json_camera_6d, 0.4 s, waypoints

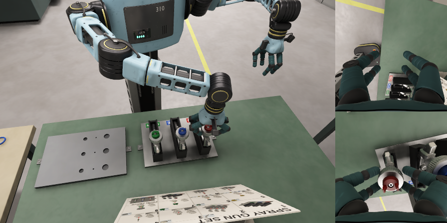R 145 75 715, -1 64 77, -100 -3 2, 39, tips 19 -27 111, 19 28 112, -19 28 112, -19 -27 112. L 404 -186 813, 1 71 71, 31 67 -68, 49, tips 19 33 131, 19 -33 131, -19 -33 131, -19 33 131. Base. Camera 715, 1 -64 -77
{"right": {"position": [0.145, 0.075, 0.715], "rotation": [-0.035, 0.767, -0.640, -0.999, -0.030, 0.018], "gripper": 0.039, "thumb": [0.019, -0.027, 0.111], "index": [0.019, 0.028, 0.112], "middle": [-0.019, 0.028, 0.112], "ring": [-0.019, -0.027, 0.112]}, "left": {"position": [0.404, -0.186, 0.813], "rotation": [0.951, -0.229, 0.209, 0.309, 0.669, -0.676], "gripper": 0.049, "thumb": [0.019, 0.033, 0.131], "index": [0.019, -0.033, 0.131], "middle": [-0.019, -0.033, 0.131], "ring": [-0.019, 0.033, 0.131]}, "base": [0.000, 0.000, 0.000]}

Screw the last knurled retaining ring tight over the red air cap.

{"right": {"position": [0.145, 0.076, 0.715], "rotation": [0.812, 0.453, -0.367, -0.583, 0.618, -0.528], "gripper": 0.039, "thumb": [0.019, -0.027, 0.111], "index": [0.019, 0.028, 0.112], "middle": [-0.019, 0.028, 0.112], "ring": [-0.019, -0.028, 0.113]}, "left": {"position": [0.404, -0.185, 0.813], "rotation": [0.951, -0.228, 0.209, 0.309, 0.669, -0.676], "gripper": 0.049, "thumb": [0.019, 0.033, 0.131], "index": [0.019, -0.034, 0.131], "middle": [-0.019, -0.033, 0.131], "ring": [-0.019, 0.033, 0.131]}, "base": [0.000, 0.000, 0.000]}
